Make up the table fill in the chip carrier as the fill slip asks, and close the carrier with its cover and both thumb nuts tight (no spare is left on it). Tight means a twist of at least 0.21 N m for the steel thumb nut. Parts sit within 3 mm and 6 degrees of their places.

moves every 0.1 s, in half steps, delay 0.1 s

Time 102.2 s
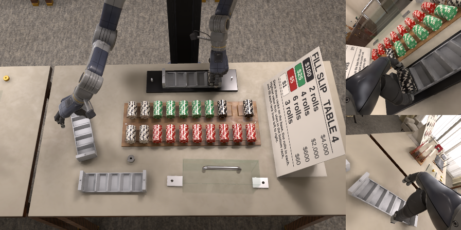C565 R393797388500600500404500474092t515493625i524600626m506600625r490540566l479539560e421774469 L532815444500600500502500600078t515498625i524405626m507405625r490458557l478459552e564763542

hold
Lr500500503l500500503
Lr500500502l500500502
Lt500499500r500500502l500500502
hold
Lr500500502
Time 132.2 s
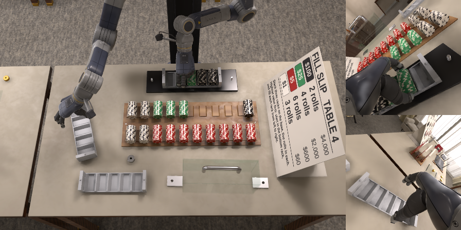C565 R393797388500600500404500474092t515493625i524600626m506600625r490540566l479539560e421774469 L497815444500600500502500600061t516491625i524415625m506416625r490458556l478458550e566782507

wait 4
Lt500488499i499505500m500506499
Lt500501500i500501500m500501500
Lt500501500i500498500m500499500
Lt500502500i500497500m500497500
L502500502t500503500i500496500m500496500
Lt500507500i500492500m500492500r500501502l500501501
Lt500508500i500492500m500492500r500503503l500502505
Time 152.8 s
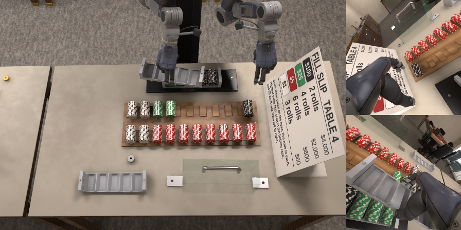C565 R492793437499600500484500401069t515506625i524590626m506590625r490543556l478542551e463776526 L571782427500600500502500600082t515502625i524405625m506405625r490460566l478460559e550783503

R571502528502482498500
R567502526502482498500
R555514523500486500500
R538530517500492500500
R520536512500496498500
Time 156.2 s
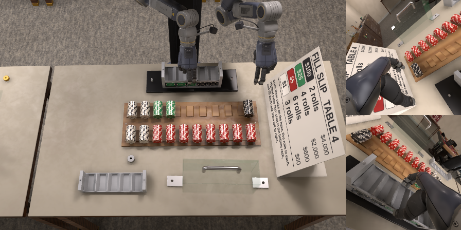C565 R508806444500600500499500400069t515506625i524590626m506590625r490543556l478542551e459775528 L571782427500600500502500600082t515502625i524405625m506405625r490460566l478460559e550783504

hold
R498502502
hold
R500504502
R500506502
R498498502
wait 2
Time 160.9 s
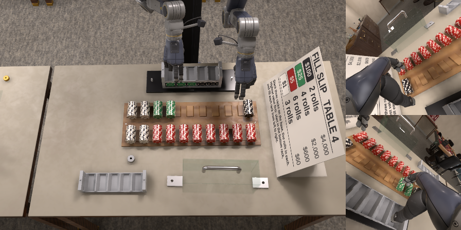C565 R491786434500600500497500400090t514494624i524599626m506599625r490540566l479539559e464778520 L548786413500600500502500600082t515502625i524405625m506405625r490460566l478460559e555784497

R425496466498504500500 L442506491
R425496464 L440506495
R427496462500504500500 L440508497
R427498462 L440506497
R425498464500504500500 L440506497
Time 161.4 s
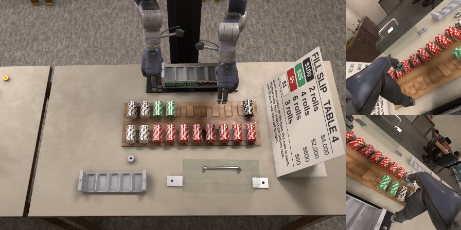C565 R470786424500600500493500400090t514494624i524599626m506599625r490540566l479539559e461782510 L532788410500600500502500600082t515502625i524405625m506405625r490460566l478460559e556784493

R427496464 L442506497
R429496462500504500500 L442504497
R429498460 L442506499
R429498460498504502500 L442506499
R431498458498504502500 L442506499
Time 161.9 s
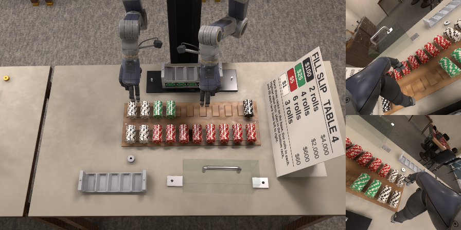C565 R450785413500600500491500400090t514494624i524599626m506599625r490540566l479539559e446784496 L515790409500600500502500600082t515502625i524405625m506405625r490460566l478460559e555784485

R435498454 L442506497
R437498450500504500500 L442504497
R439500447e433484460 L440504497
R441502445498502500500e437480464 L440506499
R443500443498502500500 L442506499
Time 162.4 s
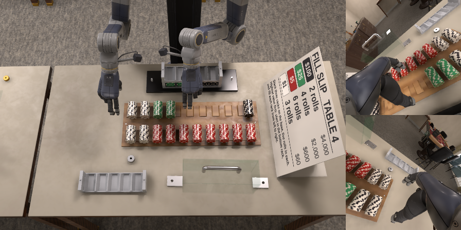C565 R432785399500600500488500401090t514494624i524599626m506599625r490540566l479539559e428781485 L499792408500600500502500600082t515502625i524405625m506405625r490460566l478460559e550783476

R447500441498504500500 L446514499
R450502439 L454526499
R452502439 L466540499
R452500437498502500500 L480550500
R454500435 L492556502
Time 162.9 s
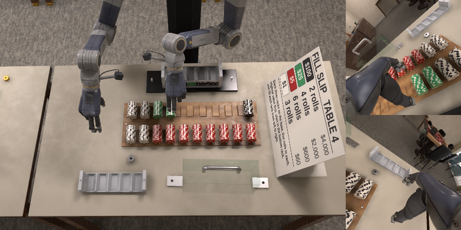C565 R417786382500600500486500401090t514494624i524599626m506599625r490540566l479539559e416773473 L486799407500600500502500600082t515502625i524405625m506405625r490460566l478460559e547782473

R454502437498502502500 L500556504
R459502445500502502500 L504552502
R465500453 L504544502
R473500463498502500500 L502534502
R479500473 L502526502
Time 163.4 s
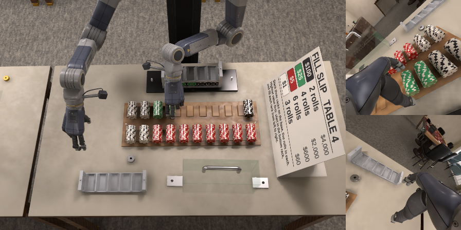C565 R405787366500600501484501401090t514494624i524599626m506599625r490540566l479539559e411765463 L485813408500600500502500600082t515502625i524405625m506405625r490460566l478460559e550783477

R488498482 L502518502
R494498490 L502510502
R498498496 L502504502
R502498500
hold
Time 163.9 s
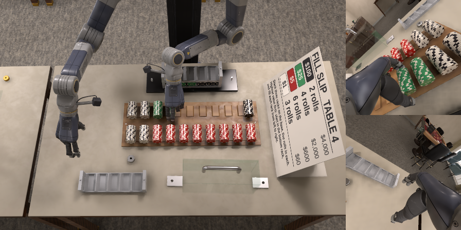C565 R402787362500600500483500401090t514494624i524599626m506599625r490540566l479539559e410763460 L485817408500600500502500600082t515502625i524405625m506405625r490460566l478460559e550783478

hold
hold
hold
R504498504
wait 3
Lt500496500i500505500m500505500
hold
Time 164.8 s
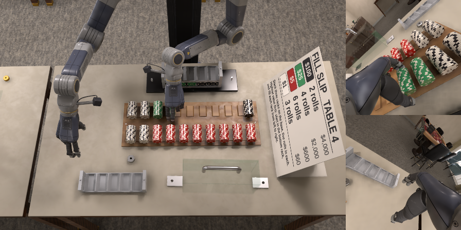C565 R402787362500600500483500401090t514494624i524599626m506599625r490540566l479539559e410763461 L485817408500600500502500600080t515501625i524406625m506406625r490460566l478460559e550783478

Lt500496500m500505500
Lt500496500i500505500m500505500
Lt500496500m500505500
Lt500496500i500505500m501500500
Lt500496500i500505500m500498500
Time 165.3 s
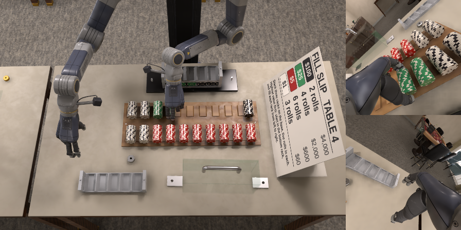C565 R402787362500600500483500401090t514494624i524599626m506599625r490540566l479539559e410763461 L485817407500600500502500600066t515494625i524414625m506412625r490460566l478460559e550783478

Lt500496500i500500499m500498500
Lt500496500i500499500
Li500503500m500503500
Lt501487499i499508500m500508499r500500498l501500498
Lt501479498i499512500m500511499r500500497
Lt501477498i499512500m500510499l501500497
Lt501476497i499514499m500511499r500500497
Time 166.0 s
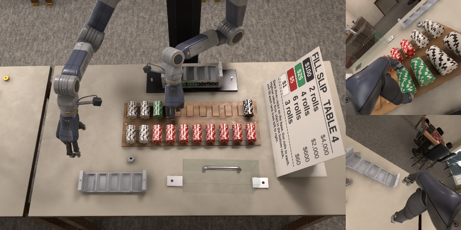C565 R402787362500600500483500401090t514494624i524599626m506599625r490540566l479539559e410763461 L485817408500600500502500600061t515491624i524415625m506414625r490460564l479460557e550783478

Li499514499r500500497l500500498
Ll500500498
Lr500500497l500499498
L502494502
L502488502r500499497l500499498
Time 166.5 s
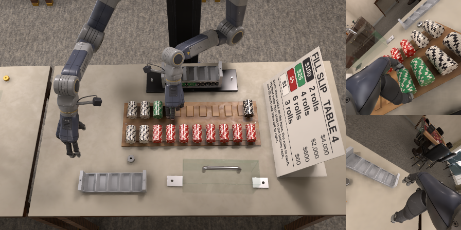C565 R402787362500600500483500401090t514494624i524599626m506599625r490540566l479539559e410763461 L485817408500600500502500600061t515490625i524415625m506415625r490460559l479460554e550783478

L502476502
L502464502
L500452502r500499499l500499498
L500442502
L502432502
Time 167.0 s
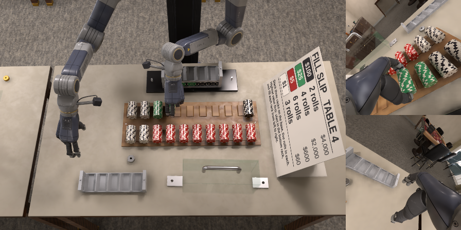C565 R402787362500600500483500401090t514494624i524599626m506599625r490540566l479539559e410763461 L485807408500600500502500600061t515490625i524415625m506415625r490459557l478458551e548783475

L504424502t502476497r499499499
L512424510
L527434523
L543454535
L557476545
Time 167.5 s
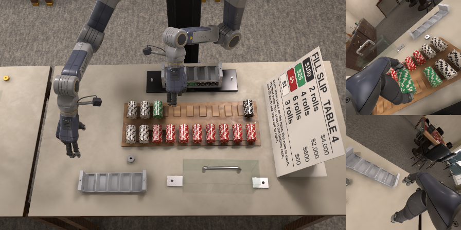C565 R402787362500600500483500401090t514494624i524599626m506599625r490540566l479539559e410763461 L490789412499600500502500600061t515490625i524415625m506415625r490458556l478458551e547782473

L563490548500500498500
L565496550
L563498550
L563498550
R502498502 L563498550
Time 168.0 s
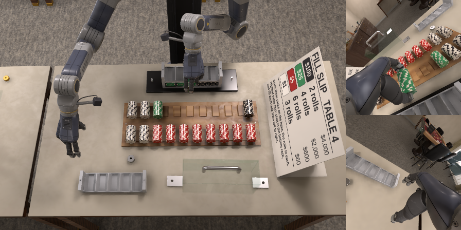C565 R402787362500600500483500401090t514494624i524599626m506599625r490540566l479539559e410763461 L508788425500600499502501600061t515490625i524415625m506415625r490458556l478458551e557784491

L563498548
L563498548
L563498550
L561500550
L561506549
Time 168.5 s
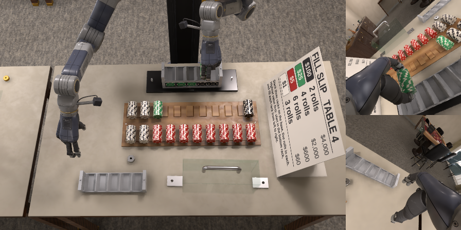C565 R402787362500600500484500401090t514494624i524599626m506599625r490540566l479539559e410763461 L525788438500600499502501600061t515490625i524415625m506415625r490458556l478458551e568779515

L549520539
L529538523
L512544512
L504540504
L500528502
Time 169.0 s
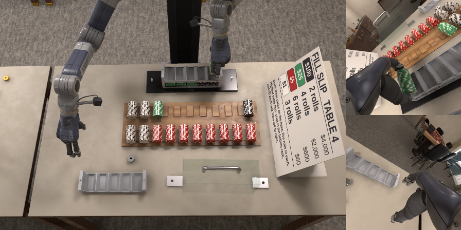C565 R402787362500600500483500401090t514494624i524599626m506599625r490540566l479539559e410763460 L532797443500600500502500600061t515490625i524415625m506415625r490458556l478458551e575769532

L500518502
L502508502
L502502502
hold
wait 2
L500500502
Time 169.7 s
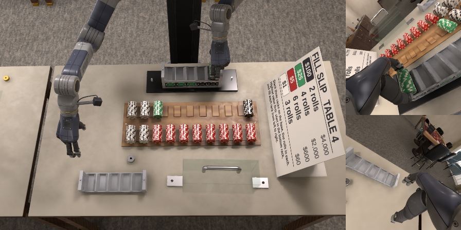C565 R402787362500600500483500401090t514494624i524599626m506599625r490540566l479539559e410763461 L532800443500600500502500600061t515490625i524415625m506415625r490458556l478458551e575768533

L500502502
L502504502
L502504502
L502504502
L500504502t503476497m499511498r500499499
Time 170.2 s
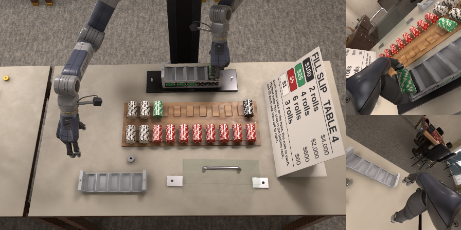C565 R402787362500600500483500401090t514494624i524599626m506599625r490540566l479539559e410763461 L532801443500600500502500600061t515490625i524415625m506415625r490458556l478458551e575768534

L500504502
L502502502
L502502504
L502504504
L502504502
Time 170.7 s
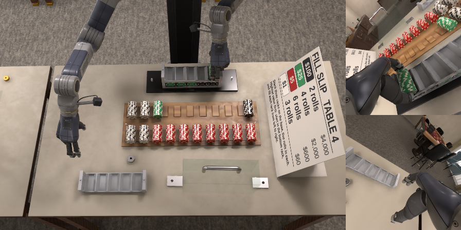C565 R402787362500600500483500401090t514494624i524599626m506599625r490540566l479539559e410763461 L532803444500600500502500600061t516491625i523415625m506415625r490457556l478458551e576767534

L502504502
L500504502
L500502502
L500502502t501475496i500514499
L500504502
L502498502
Lt501476497
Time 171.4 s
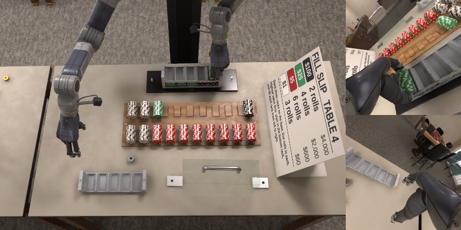C565 R402787362500600500483500401090t514494624i524599626m506599625r490540566l479539559e410763461 L532804444500600499502501600060t515490624i524415625m506415625r490457556l478458551e576767534

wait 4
L500500502t500481498i499510499m500508499
Lt500494500i500503500m500503500
Lt500501500i500499500m500499500
Lt501502500i500498500m500498500
Lt500503500i500497500m500497500
Lt500504500i500496500m500496500
Lt500509500i500491500m500491500r500502504l500502504
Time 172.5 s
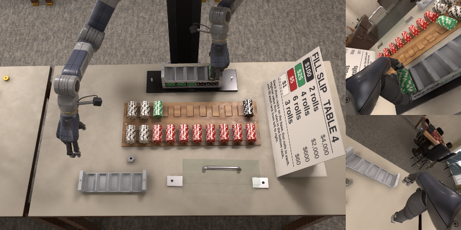C565 R402787362500600500483500401090t514494624i524599626m506599625r490540566l479539559e410763461 L532804443500600500502500600067t515494625i524412625m506412625r490457556l478458551e576767534

Li500493500m500493500r500501504l500501503
Lt500505500r500502507l501502506
Ll500501503
Lr500500504l500500503
Lr500500502l500500502
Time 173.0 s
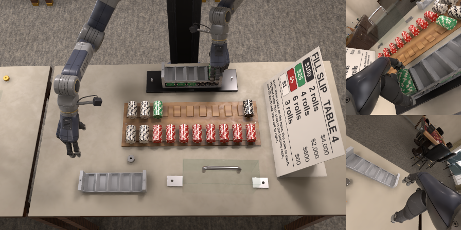C565 R402787362500600500483500401090t514494624i524599626m506599625r490540566l479539559e410763461 L532804444500600500502500600082t515502625i524405625m506405625r490460563l478461556e576767534

Lr500500502
Lr500500502
Lr500500502l501500501
L502498502
L502492502l500500501
L502482502
L500470502
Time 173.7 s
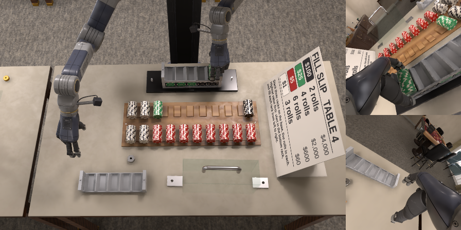C565 R402787362500600500483500401090t514494624i524599626m506599625r490540566l479539559e410763461 L532802444500600500502500600082t515502625i524405625m506405625r490459566l479461559e575767534

L500462502
L502454492
L506452480
L509468456
L510490434
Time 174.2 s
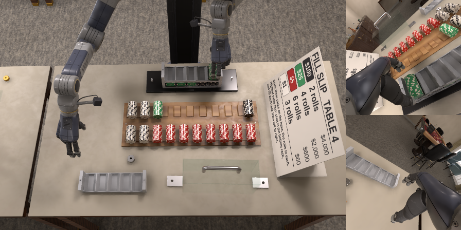C565 R402787362500600500483500401090t514494624i524599626m506599625r490540566l479539559e410763461 L532791440500600499502501600082t515502625i524405625m506405625r490459566l478461559e570775525

L510504424
L510506422
L510506424
L512508426
L512508426
